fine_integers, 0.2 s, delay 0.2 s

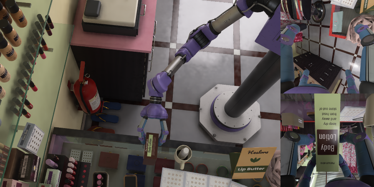R 783 -325 170, 82 44 -35, -12 74 66, 78, tips 0 -50 178, 48 3 177, 4 48 177, -46 -3 177. L 474 416 483, 54 20 -82, -13 -94 -31, 195, tips 0 110 179, 110 0 179, 0 -110 179, -110 0 179. Camera 1099 -205 1555, -33 -20 -92, -57 82 2
78349,-32544,16962,2933,20063,8352,7812,0,-4976,17756,4841,279,17731,372,4797,17711,-4588,-348,17692,47395,41645,48251,-27467,3043,-7838,19540,0,10979,17881,10986,1,17877,1,-10986,17877,-10986,-2,17877

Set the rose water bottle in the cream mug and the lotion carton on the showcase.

78219,-32567,15217,2934,20017,8358,6308,100,-2898,16977,2243,-1623,16631,-1681,2291,16608,-2267,1652,16684,47380,41650,48257,-27467,3043,-7842,19540,0,10979,17881,10987,1,17877,1,-10987,17877,-10987,-2,17877
